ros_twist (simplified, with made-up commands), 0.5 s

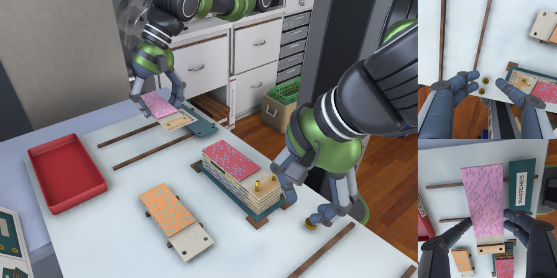R 501 -86 103, 0 0 -100, -100 0 0, 53, tips 0 -35 145, 12 35 146, -12 35 146. L 479 314 117, 0 0 -100, 18 -98 0, 28, tips 0 23 145, 12 -22 146, -12 -22 146. Base. Camera 749 465 446, -46 -66 -60, -81 59 -3

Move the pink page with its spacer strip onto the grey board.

right_twist: {linear: {x: 0.004, y: -0.020, z: -0.075}, angular: {x: 0.00, y: 0.00, z: 0.00}}
right_gripper: {position: 0.038}
right_thumb: {thumb_x: 0.000, thumb_y: 0.000, thumb_z: 0.000}
right_index: {index_x: 0.000, index_y: 0.000, index_z: 0.000}
right_middle: {middle_x: 0.000, middle_y: 0.000, middle_z: 0.000}
left_twist: {linear: {x: 0.000, y: 0.000, z: 0.000}, angular: {x: 0.00, y: 0.00, z: 0.00}}
left_gripper: {position: 0.028}
left_thumb: {thumb_x: 0.000, thumb_y: 0.000, thumb_z: 0.000}
left_index: {index_x: 0.000, index_y: 0.000, index_z: 0.000}
left_middle: {middle_x: 0.000, middle_y: 0.000, middle_z: 0.000}
cmd_vel: {linear: {x: 0.000, y: 0.000}, angular: {z: 0.000}}
